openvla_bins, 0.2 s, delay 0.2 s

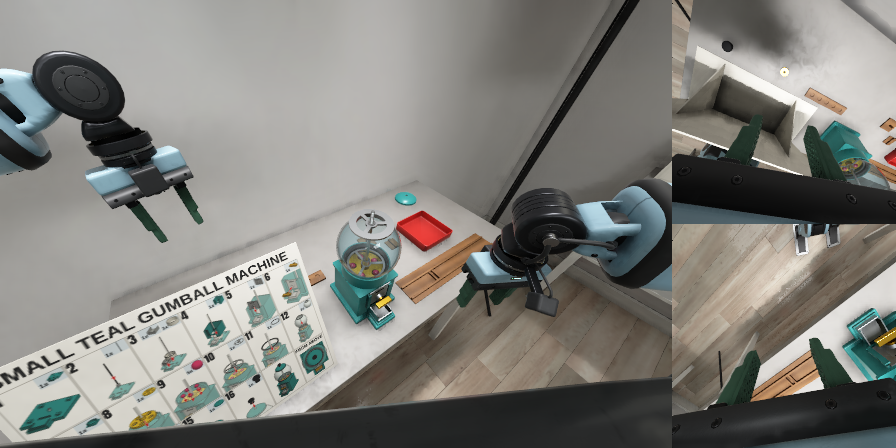R 287 150 449, 0 74 67, -100 5 -6, 60. L -276 2 394, 13 79 60, 67 -51 53, 50. Base. Camera 573, 0 -74 -67

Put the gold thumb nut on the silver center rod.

128 128 128 128 128 128 138 128 135 134 134 140 149 105 128 128 128
